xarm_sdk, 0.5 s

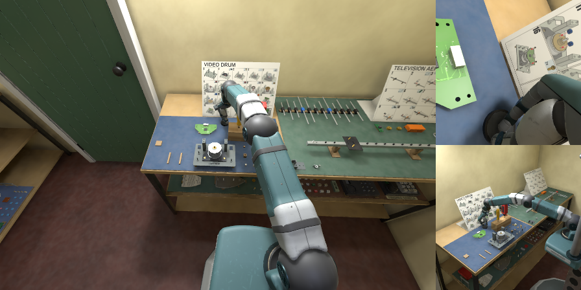R 716 269 24, -23 -28 -93, 75 55 -36, 0, tips 15 36 125, 16 56 125, 6 44 74. Base. Head 10 53. Camera 13 186 729, 59 11 -80, 18 -98 0
arm.set_servo_cartesian([715.5, 268.6, 23.9, -159.0, 4.8, 128.0])
arm.set_gripper_position(0)
arm.move_thumb(15.2, 36.2, 124.8)
arm.move_index(16.1, 55.9, 125.2)
arm.move_middle(6.4, 43.8, 74.5)
base.move(0.0, 0.0, 0.0)
head.move(10.1, 52.9)

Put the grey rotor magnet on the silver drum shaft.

arm.set_servo_cartesian([714.1, 297.2, 21.1, -161.3, 4.6, 127.8])
arm.set_gripper_position(17)
arm.move_thumb(15.2, 36.3, 124.8)
arm.move_index(15.0, 63.3, 126.4)
head.move(10.0, 52.9)
